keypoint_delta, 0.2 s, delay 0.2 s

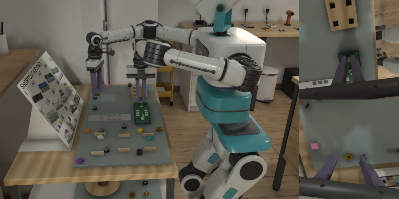R -260 608 1432, 0 100 0, -18 0 -98, 66. L -35 604 1298, 0 100 0, 100 0 8, 13. Base. Camera 653, 0 42 91, 100 -1 0

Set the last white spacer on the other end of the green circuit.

R500500500 L499500503496501499505501499
